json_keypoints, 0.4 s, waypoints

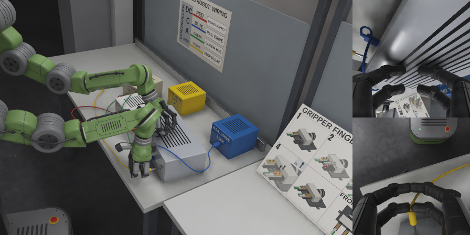R 520 -203 843, -13 -1 -99, -3 100 0, 0, tips 18 -5 131, 18 5 131, -18 7 129, -18 -10 129. L 663 -82 919, 40 -35 -85, 68 74 1, 17, tips 18 17 130, 18 -16 130, -18 -18 131, -18 18 131. Base. Camera 381 -1083 1726, 24 78 -57, 97 -25 7
{"right": {"points": [536.0, -202.5, 962.3, 520.8, -213.3, 843.3, 520.2, -193.4, 843.2], "thumb": [18.4, -4.6, 130.7], "index": [18.4, 4.7, 131.4], "middle": [-18.4, 6.8, 128.5], "ring": [-18.4, -9.6, 128.8]}, "left": {"points": [615.5, -39.9, 1021.1, 675.9, -67.8, 919.6, 650.7, -95.3, 919.0], "thumb": [18.4, 17.0, 130.4], "index": [18.4, -16.4, 130.0], "middle": [-18.4, -17.8, 130.7], "ring": [-18.4, 17.8, 130.7]}, "base": [0.0, 0.0, 0.000]}

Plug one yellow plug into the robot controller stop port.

{"right": {"points": [542.3, -203.5, 958.1, 527.5, -214.0, 839.1, 527.0, -194.0, 839.1], "thumb": [18.4, 12.0, 117.5], "index": [18.4, -21.5, 110.0], "middle": [-18.4, -13.8, 112.9], "ring": [-18.4, 11.8, 113.5]}, "left": {"points": [612.4, -39.1, 998.3, 676.3, -61.9, 895.9, 641.4, -99.8, 895.6], "thumb": [18.4, 20.9, 135.4], "index": [18.4, -25.9, 137.0], "middle": [-18.4, -17.8, 130.9], "ring": [-18.4, 17.8, 130.8]}, "base": [0.0, -0.2, 0.000]}
